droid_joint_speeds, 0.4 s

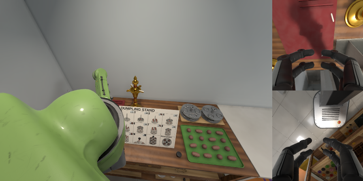R joints -10 -47 13 121 147 104 67, 192 -176 808, 0 0 -100, 0 100 0, 29, tips 18 -23 147, 18 23 146, -18 23 146, -18 -23 147. L joints 67 16 58 32 55 -145 119, 262 659 1007, -9 -8 -99, 64 -77 0, 16, tips 18 16 131, 18 -16 131, -18 -16 130, -18 16 131. Torso joints 802. Base. Head 50 42. Camera 84 67 1655, 48 57 -67, 77 -64 0

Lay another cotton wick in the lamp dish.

[-0.01, -0.02, 0.02, 0.00, -0.01, 0.01, 0.00, 0.77, 0.000, 0.000, 0.000, 0.000, 0.000, 0.000, 0.000, 0.000, 0.000, 0.000, 0.000, 0.000, 0.15, -0.86, -0.15, 0.95, -0.28, 0.47, -1.05, 0.88, 0.000, 0.000, 0.000, 0.000, 0.000, 0.000, 0.000, 0.000, 0.000, 0.000, 0.000, 0.000, -0.004, 0.000, 0.000, 0.000, 0.00, 0.00]
